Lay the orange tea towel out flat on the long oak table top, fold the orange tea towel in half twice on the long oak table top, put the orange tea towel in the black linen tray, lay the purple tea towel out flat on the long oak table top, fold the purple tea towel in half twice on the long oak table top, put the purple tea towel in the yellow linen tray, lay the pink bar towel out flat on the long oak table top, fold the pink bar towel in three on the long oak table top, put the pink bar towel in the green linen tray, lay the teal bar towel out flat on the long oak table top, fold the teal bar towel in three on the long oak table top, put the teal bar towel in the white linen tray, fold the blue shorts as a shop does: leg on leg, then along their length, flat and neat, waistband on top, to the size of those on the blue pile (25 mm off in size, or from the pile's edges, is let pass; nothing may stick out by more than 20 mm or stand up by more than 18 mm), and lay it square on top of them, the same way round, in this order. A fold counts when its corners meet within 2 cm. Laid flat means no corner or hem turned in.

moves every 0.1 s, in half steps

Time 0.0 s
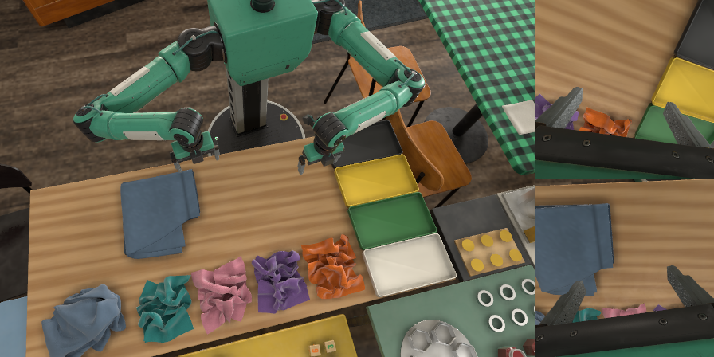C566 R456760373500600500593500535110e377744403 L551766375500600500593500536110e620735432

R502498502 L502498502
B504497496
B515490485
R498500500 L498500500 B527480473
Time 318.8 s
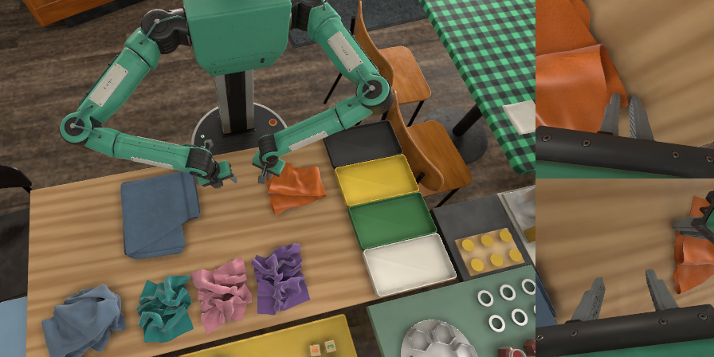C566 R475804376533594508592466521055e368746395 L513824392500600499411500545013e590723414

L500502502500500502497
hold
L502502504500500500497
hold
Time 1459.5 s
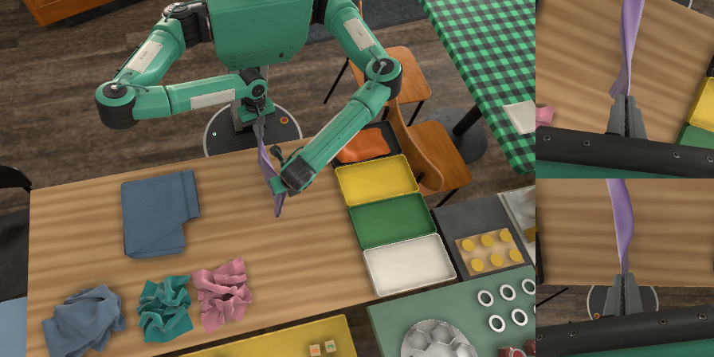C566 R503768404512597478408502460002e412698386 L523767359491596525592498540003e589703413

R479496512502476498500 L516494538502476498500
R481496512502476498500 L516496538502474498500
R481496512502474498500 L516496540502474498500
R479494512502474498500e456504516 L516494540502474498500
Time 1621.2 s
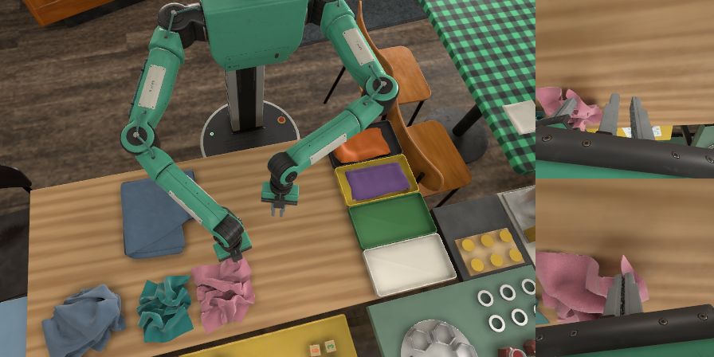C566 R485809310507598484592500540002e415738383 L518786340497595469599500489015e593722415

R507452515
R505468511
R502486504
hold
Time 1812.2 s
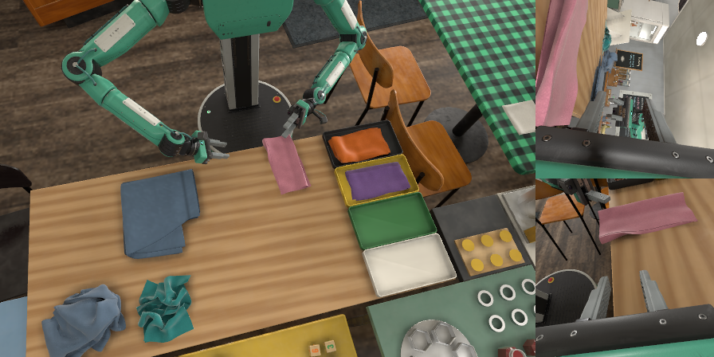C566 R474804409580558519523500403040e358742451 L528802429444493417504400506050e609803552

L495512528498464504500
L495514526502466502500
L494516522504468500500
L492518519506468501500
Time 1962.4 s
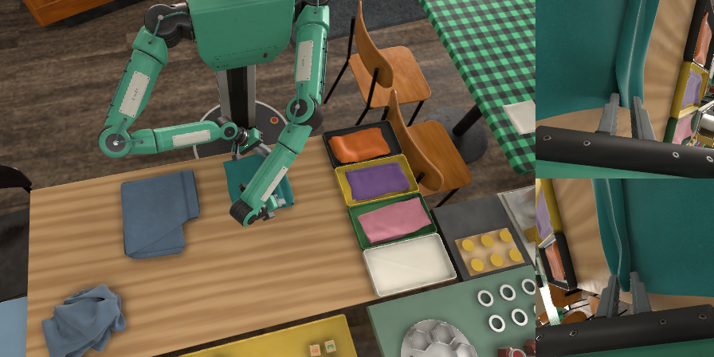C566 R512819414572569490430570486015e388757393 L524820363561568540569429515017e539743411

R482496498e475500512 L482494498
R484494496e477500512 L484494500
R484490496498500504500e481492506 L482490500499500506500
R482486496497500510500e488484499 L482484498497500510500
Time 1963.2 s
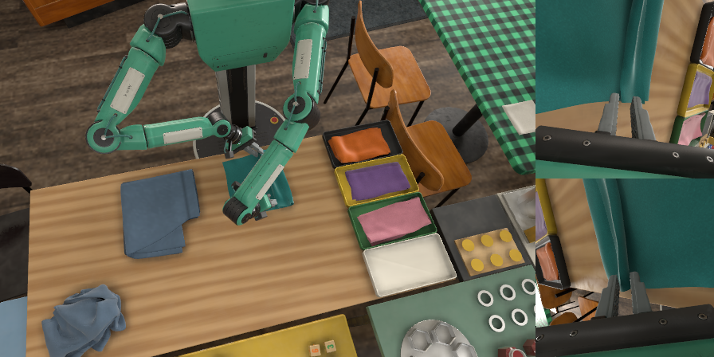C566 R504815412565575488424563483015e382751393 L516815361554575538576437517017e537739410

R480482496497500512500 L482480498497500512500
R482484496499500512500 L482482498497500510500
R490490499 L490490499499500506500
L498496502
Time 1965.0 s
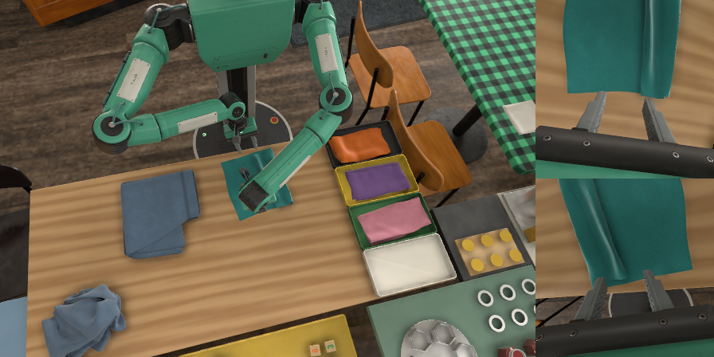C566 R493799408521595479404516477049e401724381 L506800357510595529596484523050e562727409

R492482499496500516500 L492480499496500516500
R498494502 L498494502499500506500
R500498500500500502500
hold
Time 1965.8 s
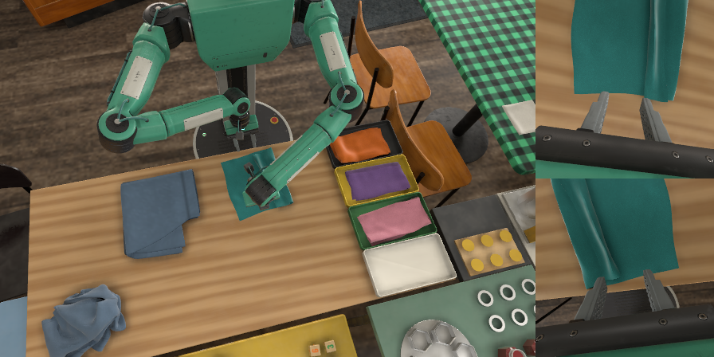C566 R492796408512596477403507477049e406720380 L506800360502597524597492525043e571726411

R507488511499500506500 L524528539490494501500
R503488510497500506500 L523528536490494501493
R503488508497500506500 L523528536490496501500
R505486509499500506500 L523526536490496501500
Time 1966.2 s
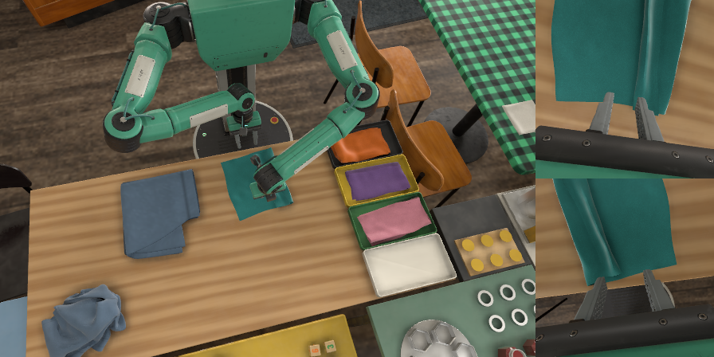C566 R493793410508597476403502476049e411718379 L511806367501599516596495529030e582727414

R507486511499500506500 L523528534490494501500
R513482513 L517534528490494499500
R519478516e528482499 L514538519492496497500
R520476518 L512538517494496497500
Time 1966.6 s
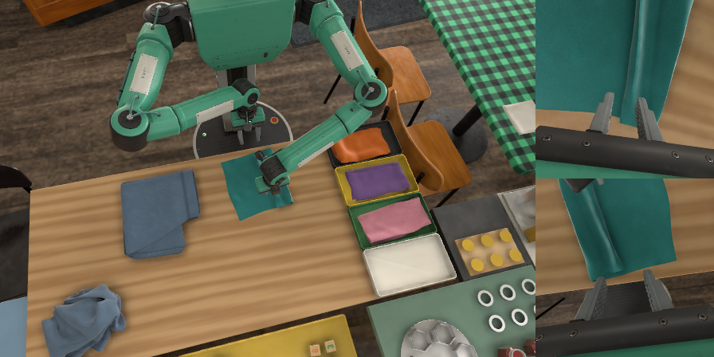C566 R496790412506597475403500476049e416715379 L515814373501600509594496533030e589730417

R518476518 L510536517494496497500
R511484513 L505522513
hold
hold
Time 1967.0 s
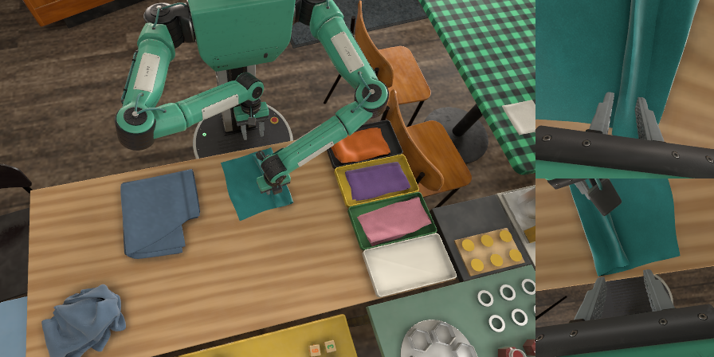C566 R498787414506597475403500476049e420713378 L517819375502600506594496535030e590732418

hold
hold
hold
L500498500
hold
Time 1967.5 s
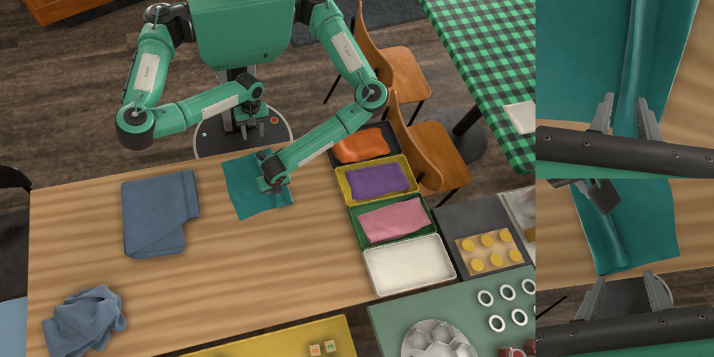C566 R498787414506597476403500476049e420713378 L517819375502600506594496535030e590732418

hold
hold
L498506502
L498516502
L498520500
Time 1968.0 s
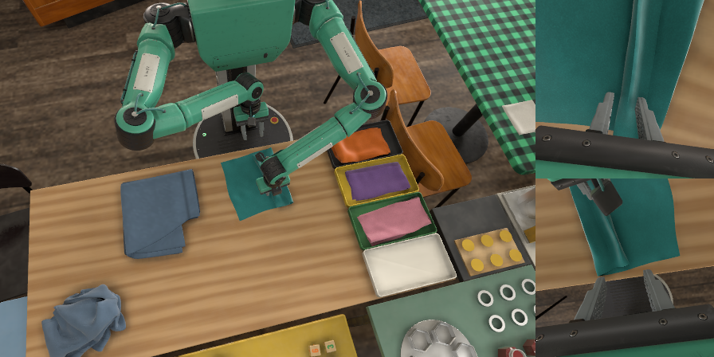C566 R498787414506597476403500476049e420713378 L516822375502600507594496535030e589733418

L498518500
L498518502
L500516502
hold
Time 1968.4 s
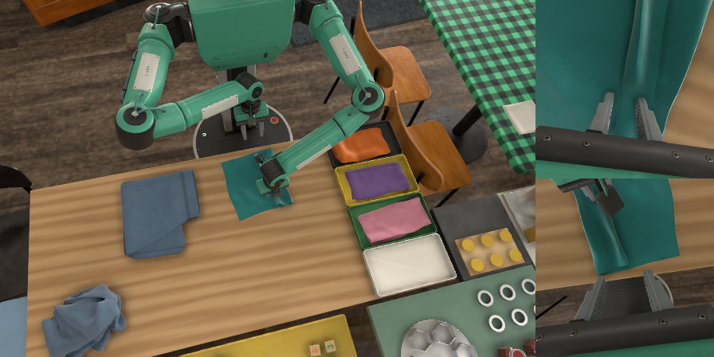C566 R498787415506597475403500476049e420713378 L516824374502600506594496535030e588735417

L500508502
hold
hold
L500508502500500500511
hold
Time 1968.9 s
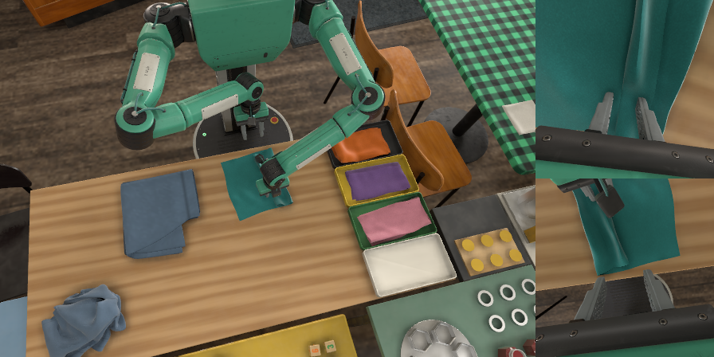C566 R498787414506597475403500476049e420713378 L516824374502600506594496535039e588735417

hold
hold
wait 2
L500508502502500500512
hold
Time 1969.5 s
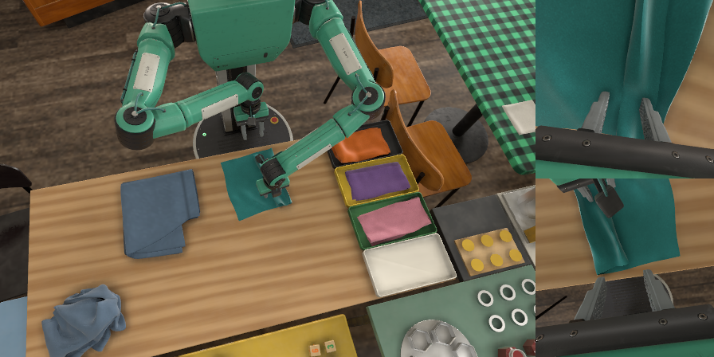C566 R498787414506597475403500476049e420713378 L516824374502600506594497535051e589735418

R498500502
hold
hold
hold
L500508504500500498512
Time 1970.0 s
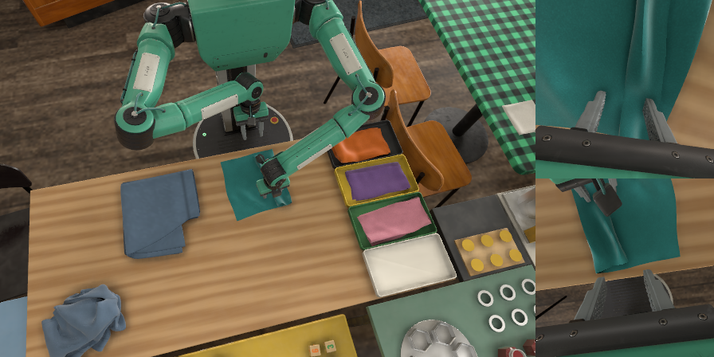C566 R498787415506597475403500476049e420713378 L516824374501600506594497535051e589735418

hold
hold
hold
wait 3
L500508504502500498512
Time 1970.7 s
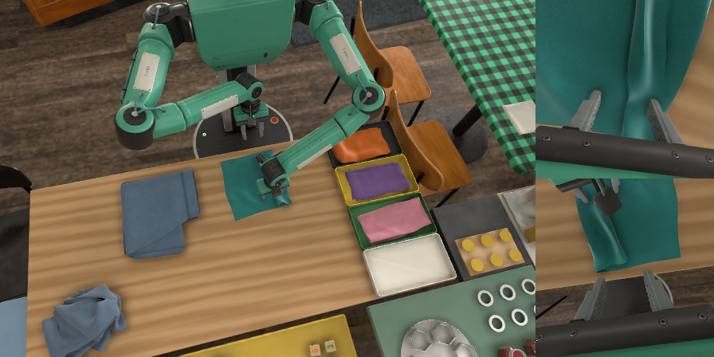C566 R498787415506597475403500476049e420713378 L516824374501600505594497535063e589735418

hold
hold
hold
hold
hold
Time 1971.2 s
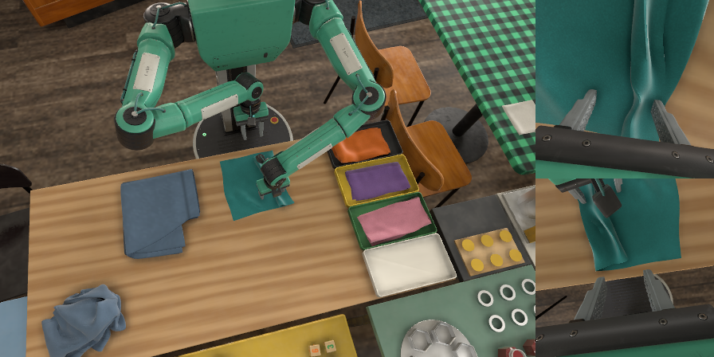C566 R498787415506597475403500476049e420713378 L516824374501600505594497535074e589735418

L500510504502500498512
hold
hold
hold
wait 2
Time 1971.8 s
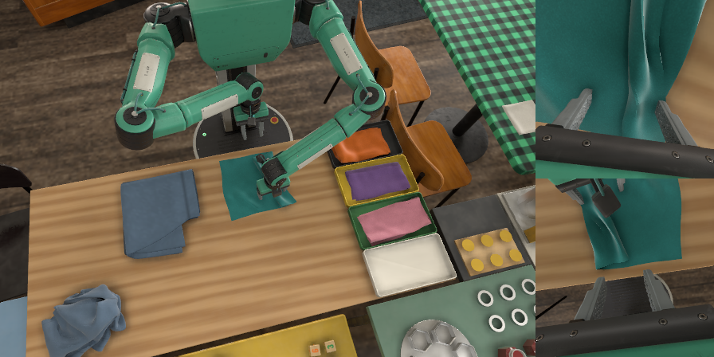C566 R498787415506597475403500476049e420713378 L516824374500600505594498535085e589735418

L500508504502500496512
hold
hold
hold
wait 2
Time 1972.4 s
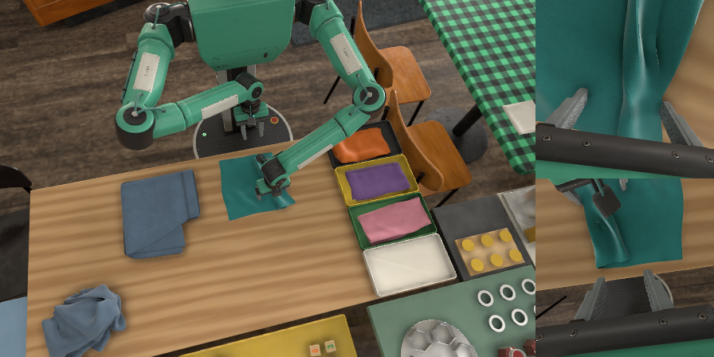C566 R498787415506597475403500476049e420713378 L516824374500600505594498535097e589735418

L500494504
L500478504e494482495
R500498502 L498464502
L500460502
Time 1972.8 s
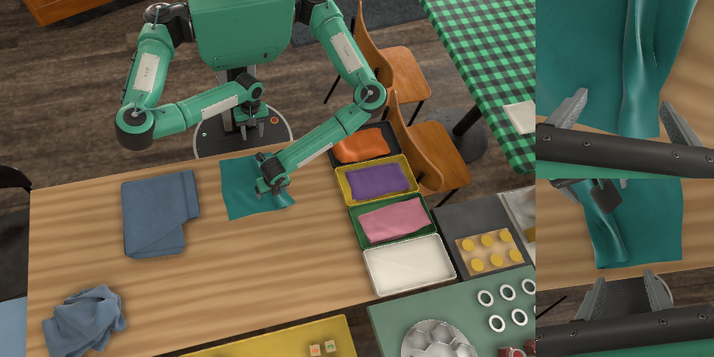C566 R498787414506597476403500476049e420713378 L516819374502600506594496535097e589732417

L513464495502502504500
L528468485503504510500
L536472479505504515500
L534472481505504515500
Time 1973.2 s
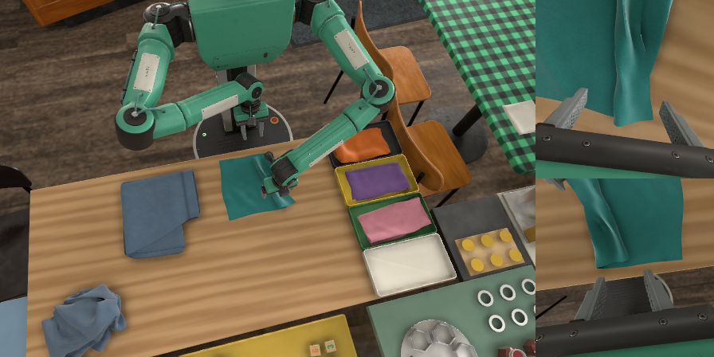C566 R498787414506597476403500476049e420713378 L522813371494599509595503532097e594730420

L534470483505504513500
L532468481505504513500
L532468481505504513500
L534470483505504513500
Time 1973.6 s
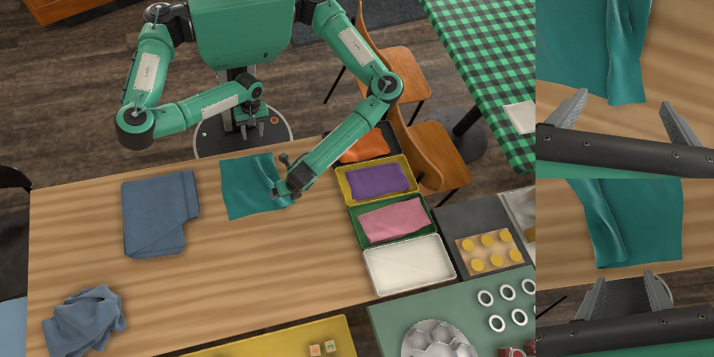C566 R498787414506597476403500476049e420713378 L529806367485598513595511529097e600729423

L534470483505504515500
L532472483503504512500
L519482490501502508500
hold
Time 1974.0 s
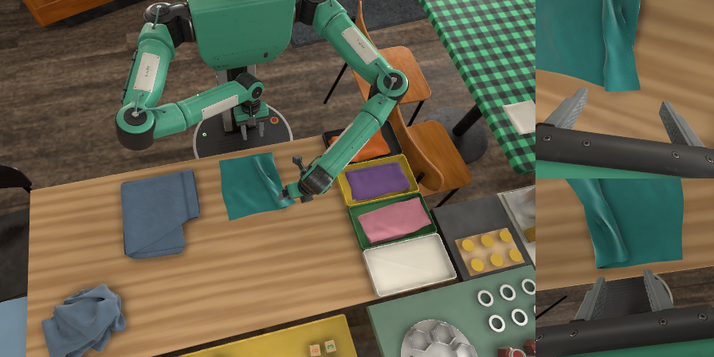C566 R498787414506597476403500476049e420713378 L534802363478596515594518528097e604730426

hold
hold
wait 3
L498498504
hold
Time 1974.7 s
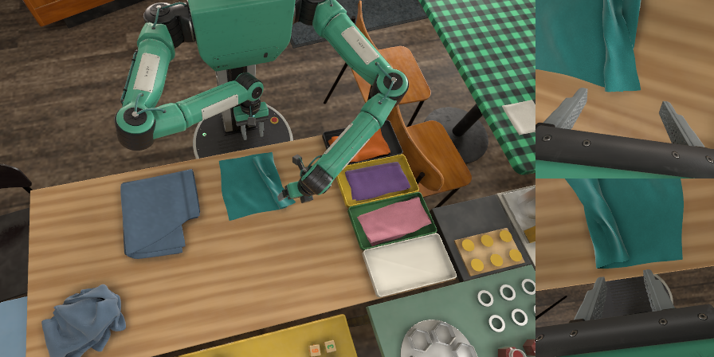C566 R498787414506597476403500476049e420713378 L534802363478596515594518528097e604730426

hold
hold
L512506503497500514493
L524514504493502527500
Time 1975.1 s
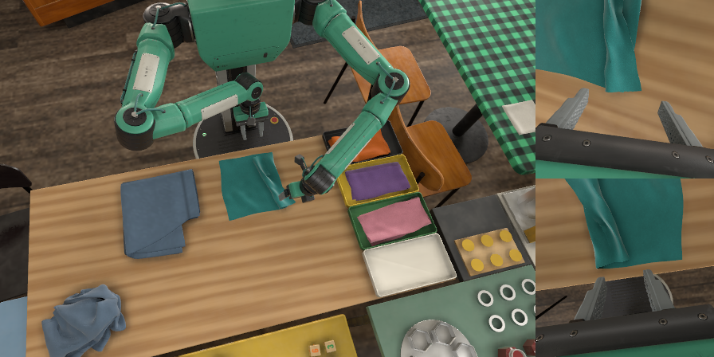C566 R498787414506597476403500476049e420713378 L535803364471595514593524527090e606731427

L533518507491502533493
L533516507491500533493
L531516507491500533493
L529514507491502533493
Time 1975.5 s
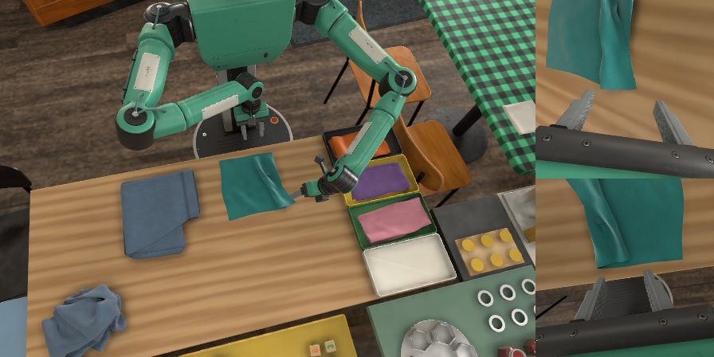C566 R498787415506597476403500476049e420713378 L542807365449586508584548524076e617740438

L529514507489502533493
L530514505489500531493
L518508504494500520493
L504502502499500508493
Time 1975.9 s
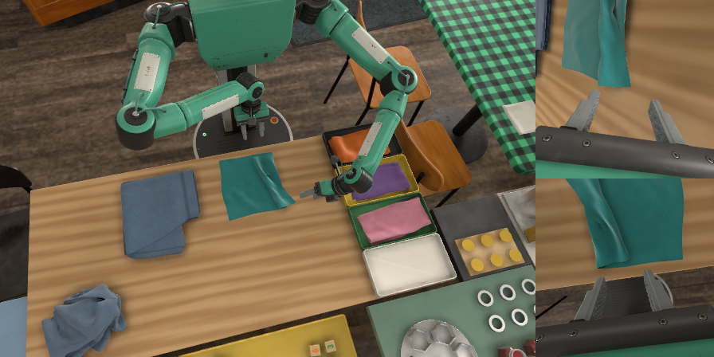C566 R499787415506597476403500476049e420713378 L548809365434575504574564520062e622749446

L498498502500500502493
L498498502500500500493
L498498502500500498493
L498498500500500498493
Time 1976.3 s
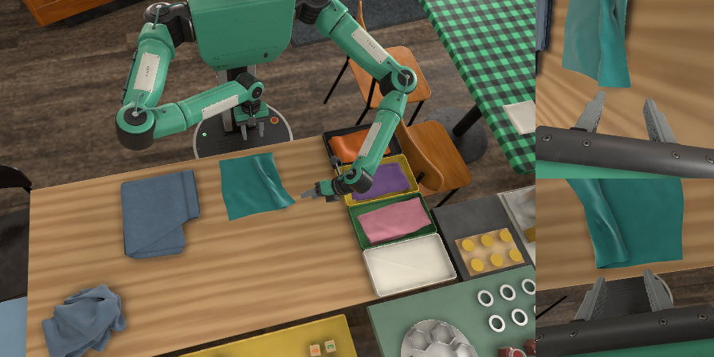C566 R498787415506597476403500476049e420713378 L547810366434575504574564520048e622749447

L498496500500500500493
L498498502500500500493
L500498502500500500493
L500498502500500500493
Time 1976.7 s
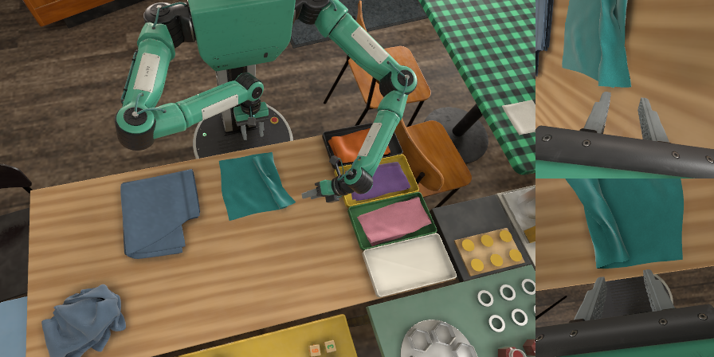C566 R498787415506597476403500476049e420713378 L548809365434575504574564520034e622749446

L498498502500496498508e500492496
L492496501501484494500
L490494501503472488500
L488492503505468486500
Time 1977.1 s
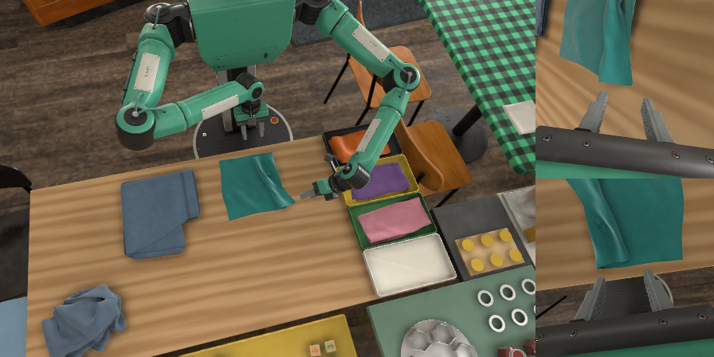C566 R498787415506597476403500476049e420713378 L546809365439579496574559532046e624746447

L488492501505468486500
L488494499505468486500
L488494499505468486500
L490494501506468484500
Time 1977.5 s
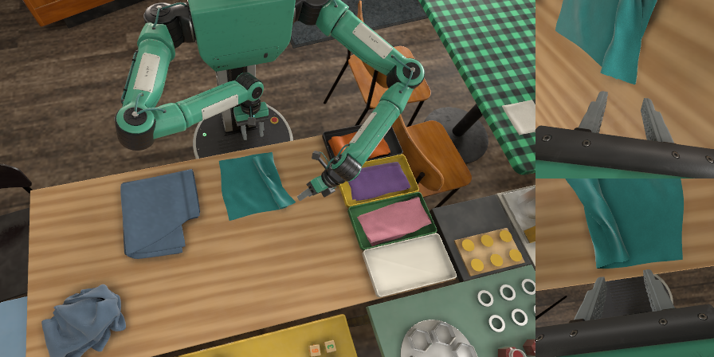C566 R498787414506597476403500476049e420713378 L544808365449585486569550552046e625740447

L490494503506466484500
L490494503505468486500
L490494503505468486500e490470481
L490494503505468486500e484470476
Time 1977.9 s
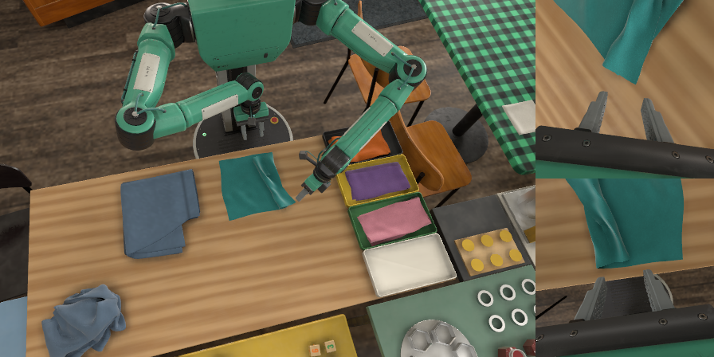C566 R498787415506597476403500476049e420713378 L542807365463590479560541569046e624734444

L490494501503468486500
L492494503506466484500
L491494505505466486500
L490492503505468486500
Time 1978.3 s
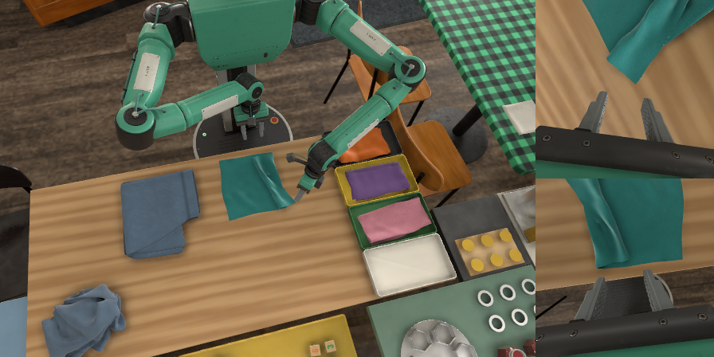C566 R498787414506597476403500476049e420713378 L541806365478594475544533583046e620729439

L492494503505468486500
L491494505506468484500
L491496505505468486500
L491500505507468491500
